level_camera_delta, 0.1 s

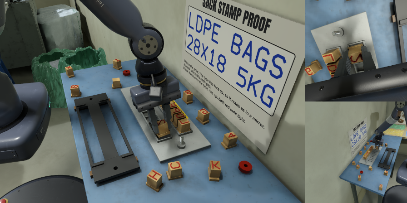R 21 409 458, 17 98 -12, -92 11 -38, 25. Camera 460, 0 59 81, 100 1 0

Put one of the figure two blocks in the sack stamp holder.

R499503501500500501489
